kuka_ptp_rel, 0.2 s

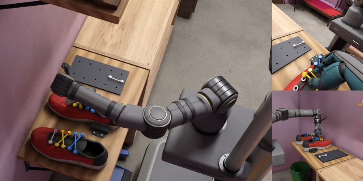R joints -55 83 -87 65 54 103 160, 516 77 111, 34 -30 -89, -92 -30 -25, 7, tips 13 27 104, 12 57 107, 6 37 62. Torso joints 458. Base. Camera 217 901 1515, 7 -54 -84, -95 -30 11

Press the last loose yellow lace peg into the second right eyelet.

PTP_REL {A1 -3.73, A2 -4.59, A3 1.25, A4 10.09, A5 -0.01, A6 -8.83, A7 -19.83}
GRIP(5.2)
SET_index({index_x 0.7, index_y -2.4, index_z -0.5})
